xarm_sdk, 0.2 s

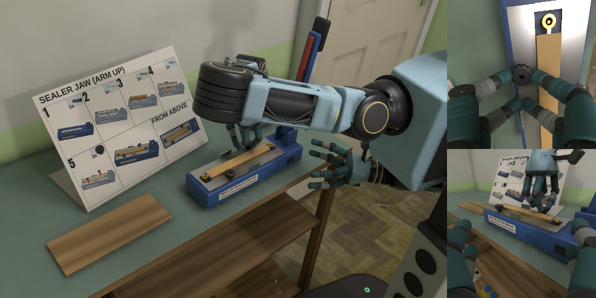R 206 196 92, 56 83 -2, 83 -56 1, 112, tips 19 -66 131, 19 66 131, -19 66 131, -19 -66 131. L 357 327 85, 0 0 -100, -99 -14 0, 20, tips 19 18 131, 19 -18 131, -19 -6 127, -19 7 128. Base. Camera -430 750 757, 71 -33 -62, -39 -92 4
right.set_servo_cartesian([205.6, 195.8, 92.5, 159.6, -89.1, 76.6])
right.set_gripper_position(850)
right.move_thumb(18.6, -65.9, 131.1)
right.move_index(18.6, 65.7, 131.2)
right.move_middle(-18.6, 65.7, 131.2)
right.move_ring(-18.6, -65.8, 131.2)
left.set_servo_cartesian([357.3, 326.5, 84.5, 180.0, 0.0, -81.7])
left.set_gripper_position(150)
left.move_thumb(19.0, 17.6, 130.8)
left.move_index(18.6, -18.3, 131.1)
left.move_middle(-18.6, -5.5, 127.2)
left.move_ring(-18.6, 7.0, 127.6)
base.move(0.0, 0.0, 0.0)

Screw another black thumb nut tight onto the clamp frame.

right.set_servo_cartesian([205.5, 195.8, 92.5, 153.5, -89.1, 82.7])
right.move_thumb(18.6, -65.8, 131.2)
right.move_ring(-18.6, -65.7, 131.2)
left.set_servo_cartesian([357.4, 326.2, 84.6, 179.9, 0.0, -81.9])
left.set_gripper_position(194)
left.move_thumb(19.0, 21.6, 130.8)
left.move_index(18.6, -22.3, 131.1)
left.move_middle(-18.6, -9.6, 127.1)
left.move_ring(-18.6, 11.1, 127.6)
base.move(-0.1, 0.0, 0.0)
